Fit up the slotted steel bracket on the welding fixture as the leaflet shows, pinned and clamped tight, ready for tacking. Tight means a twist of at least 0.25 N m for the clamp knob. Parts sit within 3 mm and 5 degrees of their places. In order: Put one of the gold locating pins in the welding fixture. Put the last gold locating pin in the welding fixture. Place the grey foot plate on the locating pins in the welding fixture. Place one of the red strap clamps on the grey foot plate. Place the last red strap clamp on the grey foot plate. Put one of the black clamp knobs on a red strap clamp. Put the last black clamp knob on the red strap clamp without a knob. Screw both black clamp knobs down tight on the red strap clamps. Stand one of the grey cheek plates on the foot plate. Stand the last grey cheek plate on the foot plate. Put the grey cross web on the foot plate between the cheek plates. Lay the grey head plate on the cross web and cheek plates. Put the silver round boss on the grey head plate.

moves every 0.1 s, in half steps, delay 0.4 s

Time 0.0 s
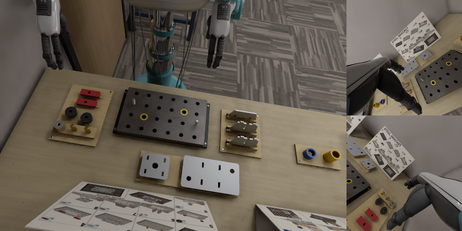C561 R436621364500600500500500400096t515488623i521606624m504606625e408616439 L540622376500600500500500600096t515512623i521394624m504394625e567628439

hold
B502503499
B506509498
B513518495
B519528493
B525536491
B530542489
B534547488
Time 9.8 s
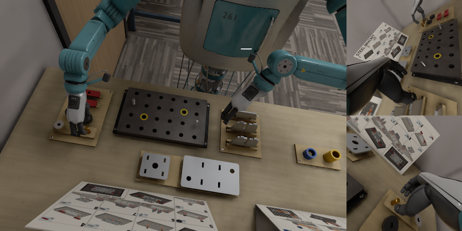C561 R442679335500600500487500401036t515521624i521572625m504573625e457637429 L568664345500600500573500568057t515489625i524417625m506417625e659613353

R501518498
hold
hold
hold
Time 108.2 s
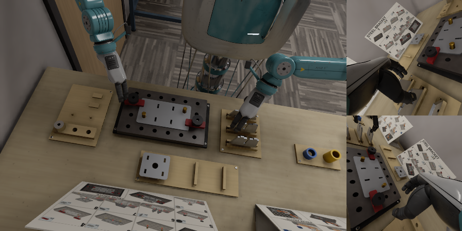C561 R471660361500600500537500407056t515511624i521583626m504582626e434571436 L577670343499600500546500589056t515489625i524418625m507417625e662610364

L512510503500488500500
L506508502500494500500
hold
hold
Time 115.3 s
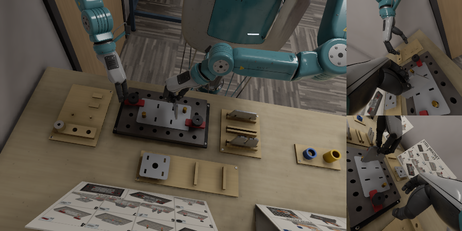C561 R471660361500600500538500407056t515511624i521583626m504582626e434570436 L515659355501600499599499511001t515462624i524446625m506446625e610601352

L502530501
R500500500 L502514501
hold
L500500500
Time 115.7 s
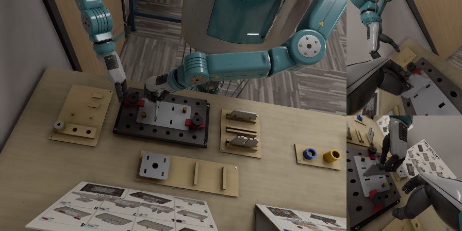C561 R471660361500600500538500407056t515511624i521583626m504582626e434571436 L502666357501600500599499487001t515462624i524446625m506446625e595603360

hold
hold
hold
L498500499498500499500
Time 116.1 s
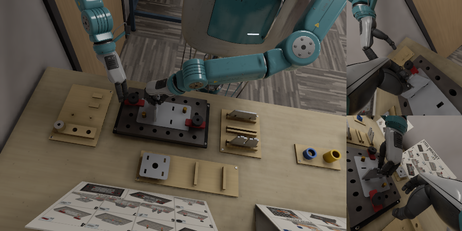C561 R471660361500600500538500407056t515511624i521583626m504582626e434571436 L502670357500600500599500487001t515462624i524447625m507447625e594605362

L499500497
hold
hold
L500500500
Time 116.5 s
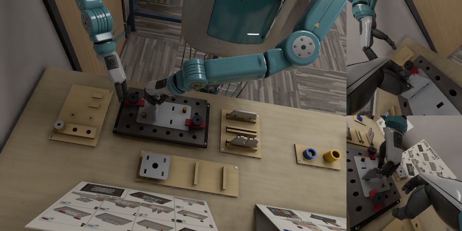C561 R471660361500600500538500407056t515511624i521583626m504582626e434571436 L502670357500600500599500487001t515462624i524447625m507447625e595605362

L500504500
L499506502
L500508500
L501506498
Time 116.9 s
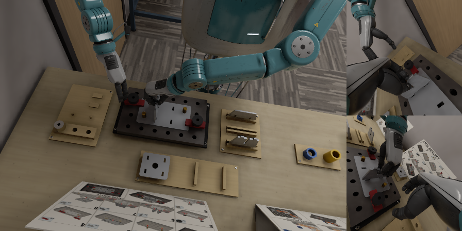C561 R471660361500600500538500407056t515511624i521583626m504582626e434571436 L502671357501600499599499487001t515462624i524447625m507447625e594605362

L503506499
hold
hold
L501498498
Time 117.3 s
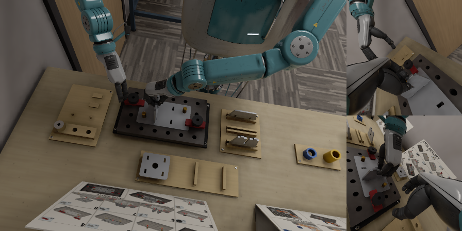C561 R471660361500600500538500407056t515511624i521583626m504582626e434571436 L502672357501600499599499487001t515462624i524447625m507447625e594606362

hold
hold
hold
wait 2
L500500500t500494498i499503499m499503499
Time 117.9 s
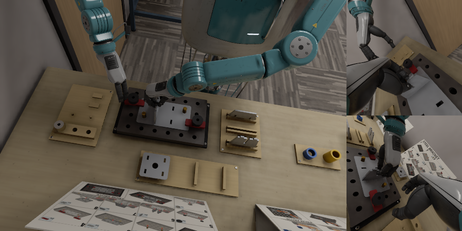C561 R471660361500600500538500407056t515511624i521583626m504582626e434571436 L502673356501600499599499487001t515462624i524447625m507447625e594606363

Lt499500500i500501500m500501500
Lt500501500i500499500m500499500
Lt500501500i500498500m500498500
Lt500502500i500497500m500497500
Lt500502500i500497500m500497500
Lt500508500i500491500m500490500
Lt500509500i500490500m500489500
Lt500507500
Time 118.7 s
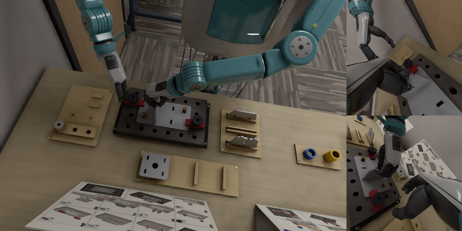C561 R471660361500600500538500407056t515511624i521583626m504582626e434571436 L502673356501600499599499487004t515464624i524445625m507445625e594606363

Lt500503500m499497500
hold
Li499499500
L502486501
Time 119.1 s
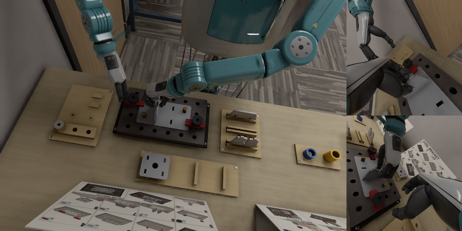C561 R471660361500600500538500407056t515511624i521583626m504582626e434571436 L502673356501600499599499487020t515471624i524437625m507436625e594606363

L504460502
L518450499499492502500
L544462492500480500500
L573478485502468501500
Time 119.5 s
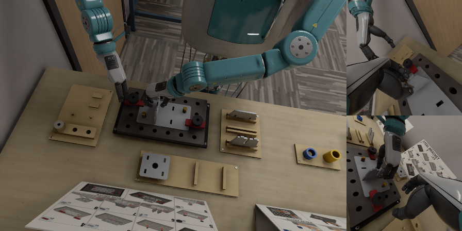C561 R471660361500600500538500407056t515511624i521583626m504582626e434571436 L502673356501600499599499487026t515474624i524433625m506433625e594606363

L593488480502458501500
L604498474502450501500
L606506468503444499500
L606510464501440498500
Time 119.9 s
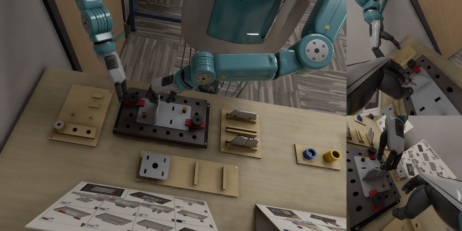C561 R471660361500600500538500407056t515511624i521583626m504582626e434571436 L509664355500600499600500496026t515474624i523433625m506433625e601603357

L606512459500440500500
L604512456500440500500
L604512456501440498500
L602512458501440498500
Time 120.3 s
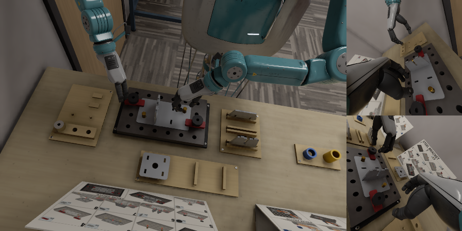C561 R471660361500600500538500407056t515511624i521583626m504582626e434571436 L530664349500600500595500532026t515474624i523433625m506433625e623608353

L603514460500440500500
L600516461500440500500e557510530
L597516464499442497500e548506526
L587514467499448497500e540504523
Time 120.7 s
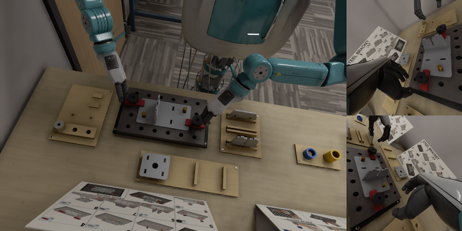C561 R471660361500600500538500407056t515511624i521583626m504582626e434570436 L552666340500600500572500569026t515474624i523433625m506433625e641614358

L576512473500456500500e535504521
L560510481500466500500
L542506487501476498500
L523506492501486498500
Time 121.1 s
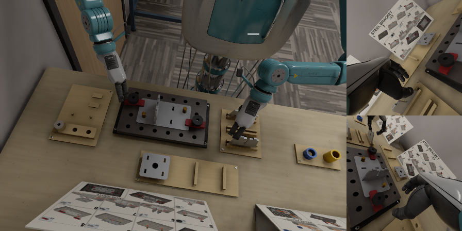C561 R471660361500600500538500407056t515511624i521583626m504582626e434570436 L573669332500600500537500593026t515474624i523433625m506433625e654616365

L510504496498492499500
hold
L500500500500500500500
hold
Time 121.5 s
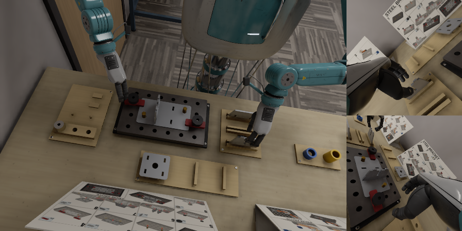C561 R471660361500600500538500407056t515511624i521583626m504582626e434571436 L584671328500600500515500599026t515474624i523433625m506433625e660617368

L501500498
hold
hold
hold
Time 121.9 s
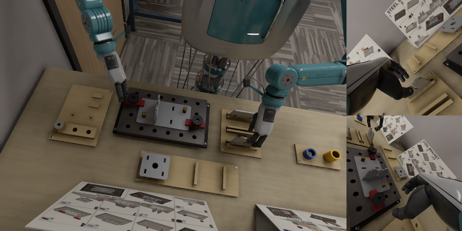C561 R471660361500600500538500407056t515511624i521583626m504582626e434571436 L585671328500600500513500599026t515474624i523433625m506433625e660617369

L499518502
L498536504
L498542504
L501534503
L499520502500502500500
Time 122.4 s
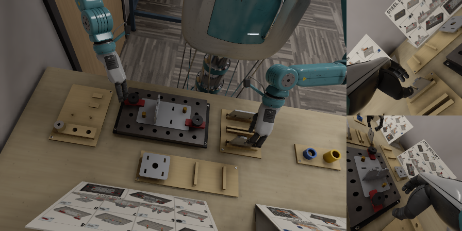C561 R471660361500600500538500407056t515511624i521583626m504582626e434571436 L585671328500600500513500599026t515474624i523433625m506433625e660617369

hold
hold
hold
Lt500495500i500505500m500505500
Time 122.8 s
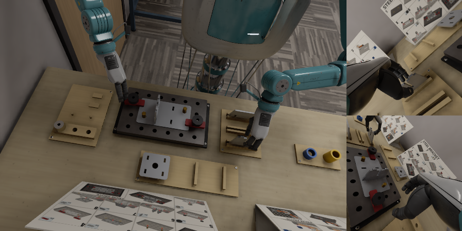C561 R471660361500600500538500407056t515511624i521583626m504582626e434571436 L585679329500600500513500599026t515474624i523433625m506433625e659620371

hold
Lt500495500i500505500m500505500
Lt500496500i500505500m500505500
Lt500496500i500505500m500505500
Lt500496500i500505500m500505500
Lt500496500i500505500m500505500
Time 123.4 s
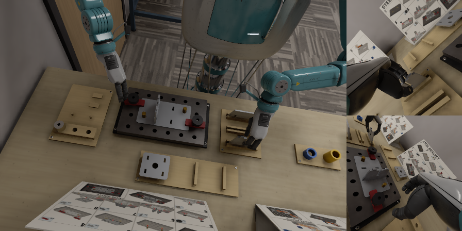C561 R471660361500600500538500407056t515511624i521583626m504582626e434571436 L585680329500600500514500599019t515471624i523436625m506437625e659620371

Lt500496500i500505500m500505500
Lt500496500i500506500m500501500
Lt500499499i500501499m500501499
Lt500494498i499503498m500503498
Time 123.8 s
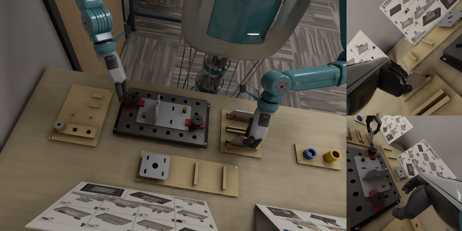C561 R471660361500600500538500407056t515511624i521583626m504582626e434571436 L585680329500600500514500599009t515466624i523442626m506442626e659620371

Lt501489496i499505497m500506497
Lt501487495i499506497m500506497
hold
Li498506498
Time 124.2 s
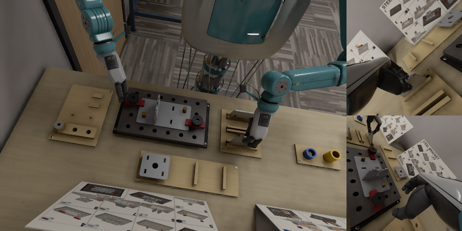C561 R471660361500600500538500407056t515511624i521583626m504582626e434571436 L585679329500600500514500599003t515464625i524446626m506445626e659620371

L500498500t502489496
L500490500
L498474499
L498458499e503484486
L500452500e506482485
L500458500e505486489
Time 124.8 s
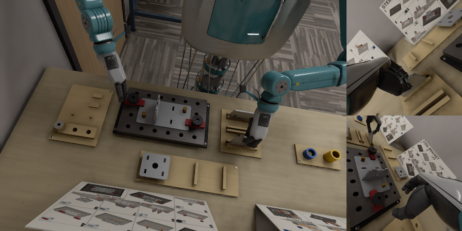C561 R471660361500600500538500407056t515511624i521583626m504582626e434571436 L585680329500600500514500599001t515462624i524446625m507446625e659620371

L500476500e502492494
L501488498
hold
hold
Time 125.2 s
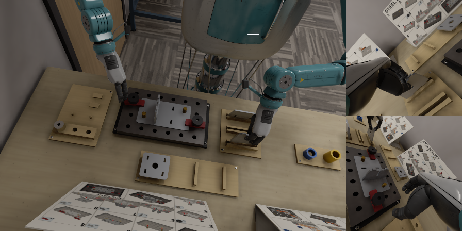C561 R471660361500600500538500407056t515511624i521583626m504582626e434570436 L585673329500600500514500599001t516462623i523446625m507446625e660617369

hold
hold
hold
L497472501
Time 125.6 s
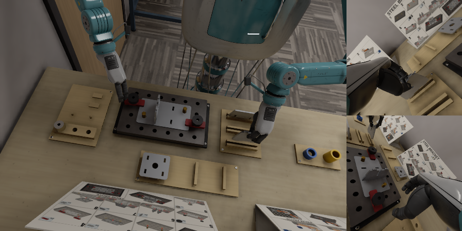C561 R471660361500600500538500407056t515511624i521583626m504582626e434571436 L585670329500600500514500599001t516462623i523446625m507446625e660616369

L495446502500502500500
L478438506500514500500
L458448513500526500500
L438468520500540500500
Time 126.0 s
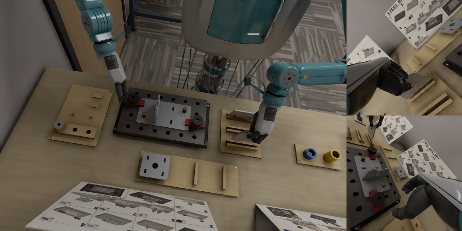C561 R471660361500600500538500407056t515511624i521583626m504582626e434571436 L585670328500600500514500599001t516462623i523446625m507446625e660616369

L427486526500548500500e469490474
L422498531500552500500e467490476
L422500531500552500500e464492477
L425502530500552500500e462492478
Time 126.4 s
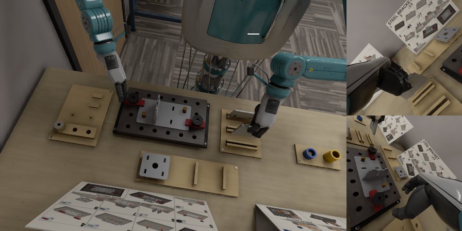C561 R471660361500600500538500407056t515511624i521583626m504582626e434570436 L580659330500600500523500597001t516462623i523446625m507446625e659614365

L425502530502554501500
L424500532502554501500
L422500533500552500500
L419500534500552500500
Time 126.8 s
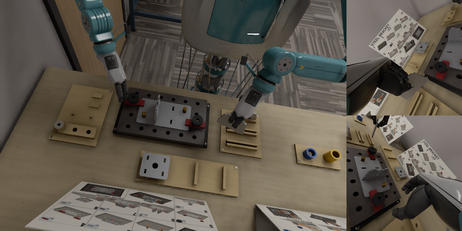C561 R471660361500600500538500407056t515511624i521583626m504582626e434571436 L565658336500600499556500583001t516462623i523446625m507446625e652612360

L417500533501552503500
L418498531501552503500
L419498529500552500500e425472482
L419498529500552500500e419470486
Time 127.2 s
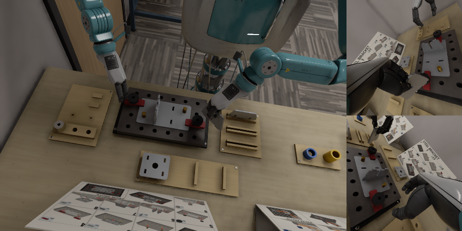C561 R471660361500600500538500407056t515511624i521583626m504582626e434571436 L549658342501600500583499556001t516462623i523446625m507446625e642610356

L423502529500550500500e420476495
L437518526499542502500e430492506
L455534520499532502500
L477544510500518500500
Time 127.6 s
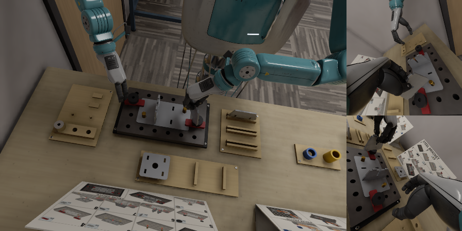C561 R471660361500600500538500407056t515511624i521583626m504582626e434571436 L531659349501600500598499521001t516462623i523446625m507446625e627606352

L492544503
L500530500
L502514501
hold
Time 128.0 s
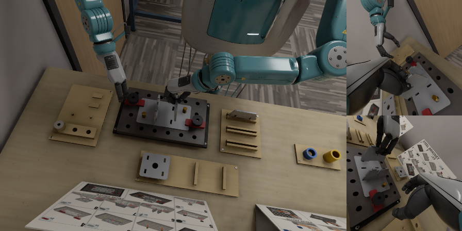C561 R471660361500600500538500407056t515511624i521583626m504582626e434571436 L518663355500600500599500490001t516462623i523446625m507446625e613604353

hold
hold
hold
hold
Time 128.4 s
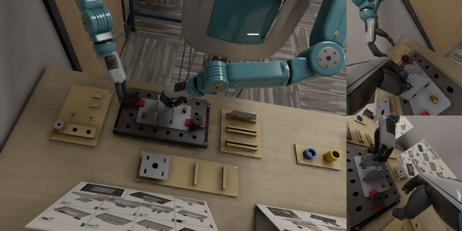C561 R471660361500600500538500407056t515511624i521583626m504582626e434571436 L517669355501600500599499487001t516462623i523446625m507446625e610607355

L499506497500508500500
L497510497500514500500
L498508499
L500502500
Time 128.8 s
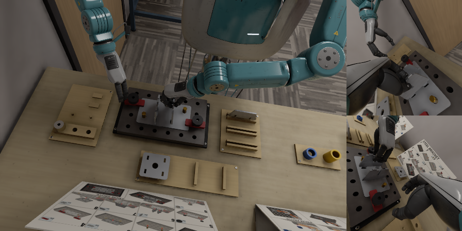C561 R471660361500600500538500407056t515511624i521583626m504582626e434571436 L517670355501600500599499487001t516462623i523446625m507446625e610607355

L501504498
L501508498
L500508500
L502508501
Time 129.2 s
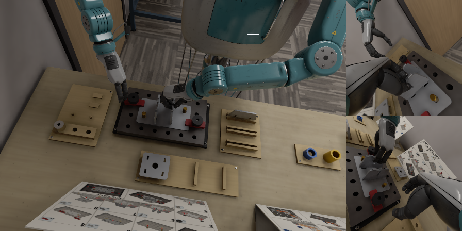C561 R471660361500600500538500407056t515511624i521583626m504582626e434571436 L517671355501600500598499481001t516462623i523446625m507446625e609607356

L505508498
L507508499
hold
hold
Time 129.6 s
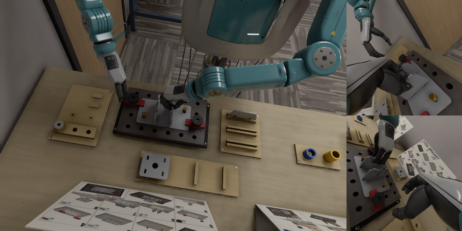C561 R471660361500600500538500407056t515511624i521583626m504582626e434571436 L517673355500600500598500481001t516462623i523446625m507446625e609608356

hold
hold
hold
L503502499t501495499i499504499m499503499
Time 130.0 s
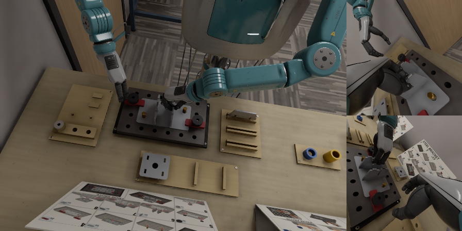C561 R471660361500600500538500407056t515511624i521583626m504582626e434571436 L517674354500600500598500481001t516462623i523446625m507446625e609608357

Lt500499500i500501500m500501500
Lt500501500i500499500m500499500
Lt500501500i500498500m500498500
Lt500502500i500497500m500497500
Lt500503500i500497500m500497500
Lt500509500i500490500m500490500
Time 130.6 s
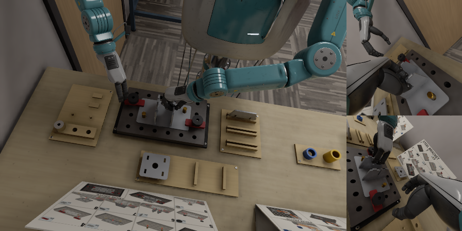C561 R471660361500600500538500407056t515511624i521583626m504582626e434571436 L518674354500600500598500481002t516463624i524445626m507446625e610608357

Li500490500m500490500
hold
hold
hold
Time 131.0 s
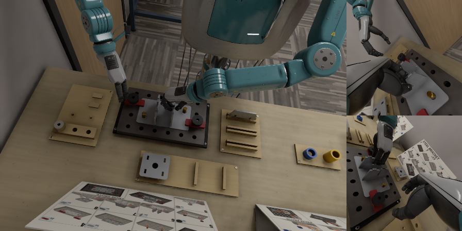C561 R471660361500600500538500407056t515511624i521583626m504582626e434571436 L518674354501600500598499481009t516466624i524442626m507442625e610608357

hold
L497486501
L497462501
L513452501500492500500
L536464502500476500500
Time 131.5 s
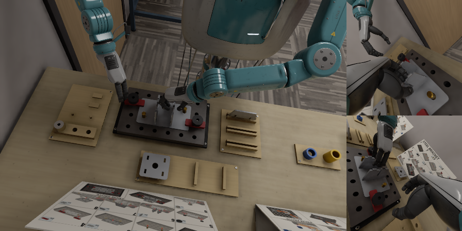C561 R471660361500600500538500407056t515511624i521583626m504582626e434571436 L518674354501600500598499481025t516473624i524432626m507433625e610608357

L560482501500460500500t499501500
L574492504502448501500
L584496506502442501500
L586498505500438500500
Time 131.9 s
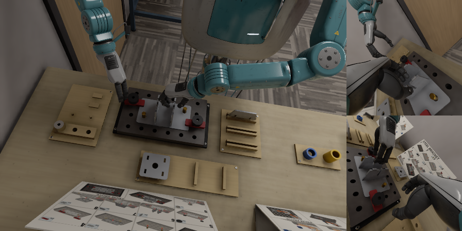C561 R471660361500600500538500407056t515511624i521583626m504582626e434571436 L518668355500600499599499483025t516473624i524432626m507433625e612606355

L588500506500436500500
L588500506500436500500e571534538
L586502505500438500500
L585502503500438500500
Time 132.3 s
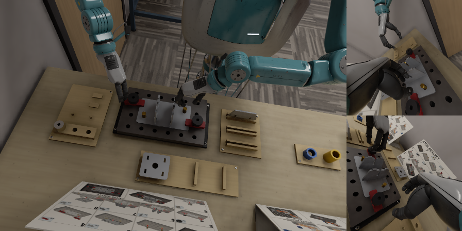C561 R471660361500600500538500407056t515511624i521583626m504582626e434571436 L533665355500600500598500517026t515474624i524432626m507433625e629610354

L587504503501438498500
L589506504501438498500
L591516505503440503500e554518548
L592528503504442510500e570510557
